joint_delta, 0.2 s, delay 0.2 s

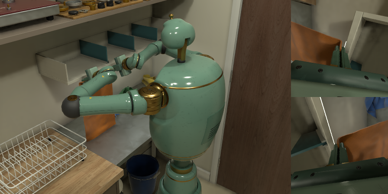R joints 99 17 -89 119 74 -122 47, 504 -9 1259, 90 3 -43, -42 -1 -91, 3. L joints 97 56 -87 136 60 -96 21, 505 196 1259, 91 -5 -42, 42 -2 91, 3. Torso joints 437. Base. Camera -610 1098 1919, 54 -69 -48, -79 -61 -1

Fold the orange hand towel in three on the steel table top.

R494502492501479503500498 L490499497499476507504498 B500500500
